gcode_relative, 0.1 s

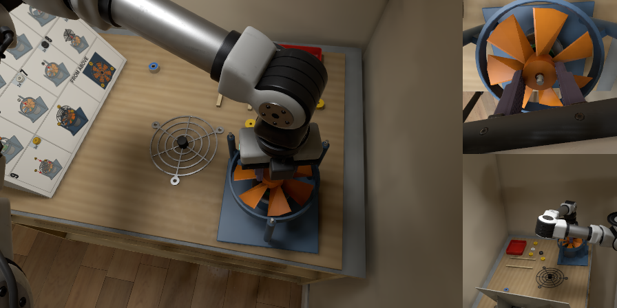R 467 -296 140, 0 0 -100, 7 -100 0, 40. Base. Camera 274 -255 605, 44 7 -90, 2 -100 -6

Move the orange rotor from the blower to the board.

G91 G1 X0.1 Y0.0 Z12.0 A0.0 B0.0 C0.0 S30.2
